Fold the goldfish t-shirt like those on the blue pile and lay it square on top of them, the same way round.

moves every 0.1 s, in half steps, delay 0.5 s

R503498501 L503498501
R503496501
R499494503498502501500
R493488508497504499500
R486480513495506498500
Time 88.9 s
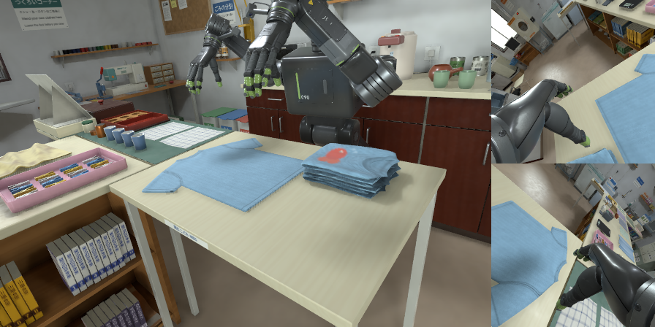C524 R466539516500600501437500423096t515488623i521606624m504606625r487607622l472604602e475491615 L511528425501600500563500577096t515512623i521394624m504394625r487393622l472396602e582535437

R478474519493508499500e504512523
R473468523490510498500e507514530
R469464529489510496500e506520532
R465462534487510495500e503528536
R461460540485512491500e503534540
R459458545484512490500e503540540
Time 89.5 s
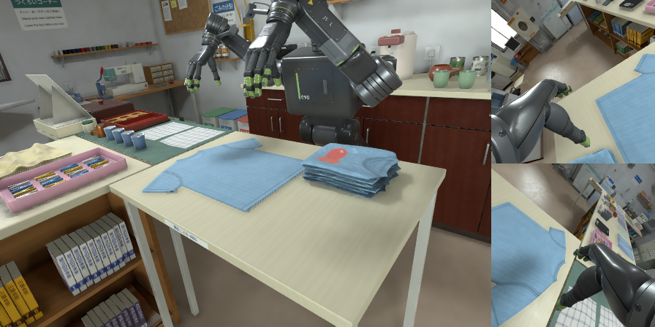C524 R464537517501600499435499424096t515488623i521606624m504606625r487607622l472604602e475492617 L511529425501600500563499577096t515512623i521394624m504394625r487393622l472396602e582535437

R459458550482512489500e500546539
R460462551482510489500e498554538
R460466551478508486500e493560534
R457476550477506484500e490566526
R453484546477506484500e484570518
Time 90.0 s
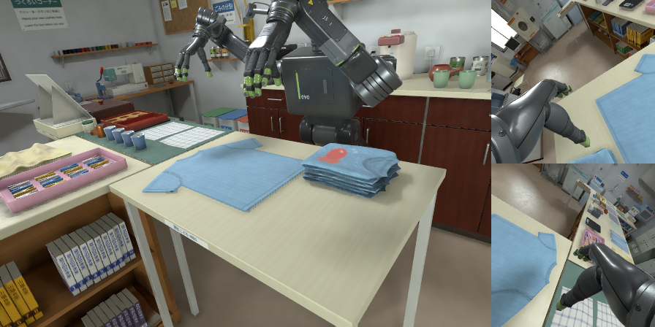C524 R455528525505599487428494431096t515488623i521606624m504606625r487607622l472604602e476499626 L511528425501600500563499577096t515512623i521394624m504394625r487393622l472396602e582535437

R445498538478504481500e475580507
R435516525477502480500e466588493
R423542504478502477500e454594472
R416566475483502477500
R420584444491502480500e445586433
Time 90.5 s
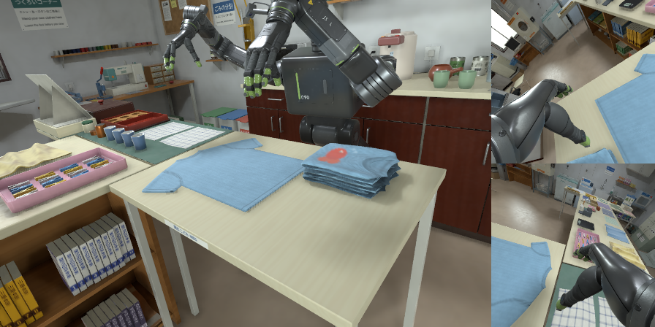C524 R444519538515593467421492439096t515488623i521606624m504606625r487607622l472604602e475514636 L511528425501600500563499577096t515512623i521394624m504394625r487393622l472396602e582535437

R432598419499500483500e446580415
R450596395505496487500e447560399
R467594379511494491500e455546391
R486584368514492498500e463532385
R501572363517490503500e471516384
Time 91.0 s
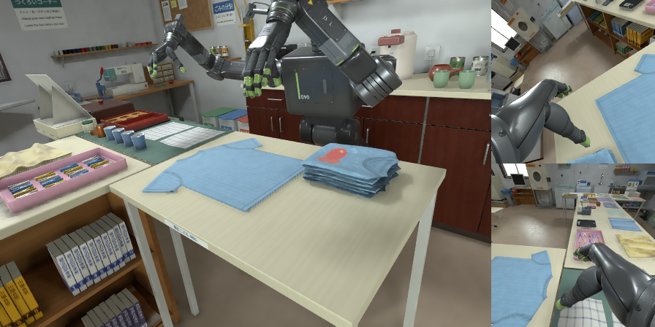C524 R425526541531580449418496442096t515488623i521606624m504606625r487607622l472604602e465537632 L511528425501600500563500577096t515512623i521394624m504394625r487393622l472396602e582535437

R514562362519490509500e477506378
R523548368522488514500e486492383
R531532376522488519500e494478391
R533520384522488523500e501472392
R533510395521490526500e508468397
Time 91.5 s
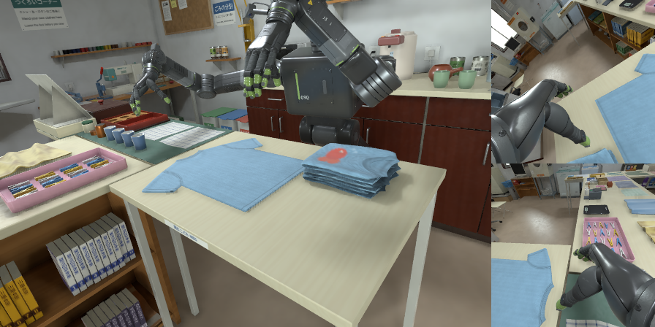C524 R413552513543578455421509439096t515488623i521606624m504606625r487607622l472604602e452553605 L511529425501600500563499577096t515512623i521394624m504394625r487393622l472396602e582535437

R532500406520490528500e515464407
R530492421516492530500e516462420
R527486433516492530500e520462429
R523482445513494529500e520464438
R520478453512496525500e522468446
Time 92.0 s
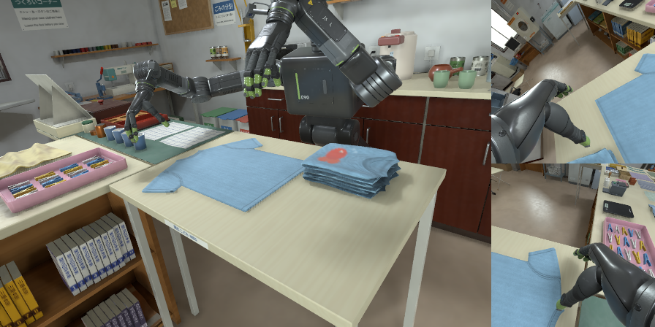C524 R418565480537590477428512432096t515488623i521606624m504606625r487607622l472604602e448549574 L511529425501600500563499577096t515512623i521394624m504394625r487393622l472396602e582535437

R516482464510498522500e519474456
R512484473507498516500e517478466
R509484481504498514500
R507488490502498508500
R505494496
